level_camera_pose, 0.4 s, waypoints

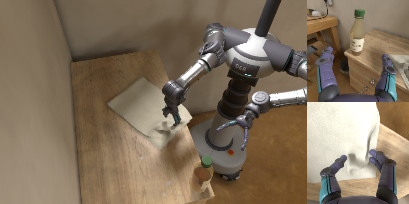R 74 868 599, 0 100 0, 70 0 -71, 40, tips 0 -26 96, 8 26 97, -8 26 97. L 264 767 453, -68 27 -68, -71 0 70, 83, tips 0 50 96, 8 -49 96, -8 -49 97. Camera 1790, 0 78 62, 100 0 0
R518717400500600500570500429040t500500500i500500500m500500500 L566692363432527432429500570083t500500500i500500500m500500500

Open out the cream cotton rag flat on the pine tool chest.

R518724400500600500569500428040 Lt500500501m500501500
